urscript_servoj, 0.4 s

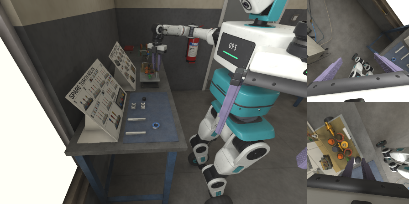R joints 60 82 -54 110 -91 97 156, 382 -434 147, 0 0 -100, -77 64 0, 29. L joints 155 79 -121 118 -64 114 -89, 306 378 323, 0 0 -100, 76 -65 0, 128. Torso joints 387. Base. Camera 532 523 542, -11 -80 -59, -99 13 1
servoj([1.0503, 1.4364, -0.9443, 1.9126, -1.5964, 1.6968, 2.7168]) # right
rq_move(198) # right
servoj([2.7111, 1.3804, -2.1113, 2.0581, -1.1087, 1.9887, -1.5611]) # left
rq_move(0) # left
set_torso([0.387])
set_base([0.000, 0.000, 0.0000])

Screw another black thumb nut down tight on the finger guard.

servoj([1.0358, 1.4347, -0.9312, 1.9126, -1.5993, 1.6972, 2.0819]) # right
set_base([0.000, 0.000, 0.0004])
